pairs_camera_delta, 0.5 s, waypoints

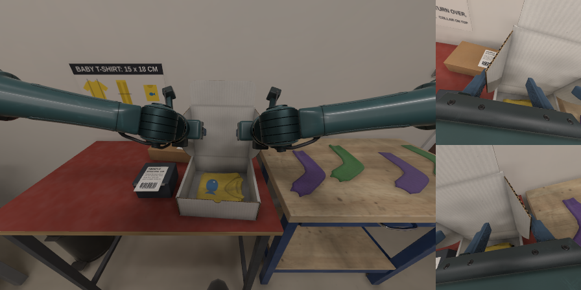R 108 -37 461, 1 -3 100, 100 1 -1, 74. L -87 -43 472, 9 -2 100, 99 5 -9, 76. Base. Head 0 32. Camera 430, 0 -85 -52

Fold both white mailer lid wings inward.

R: position x=+2 y=+0 z=-2 rotation rx=+0.4 ry=+4.9 rz=+3.0 grip=-13 | L: position x=-2 y=+0 z=-1 rotation rx=+0.2 ry=-4.1 rz=-2.2 grip=-13 | base forward=+0 left=+0 turn_left=+0.0 | head pan=+0.1 tilt=+0.1
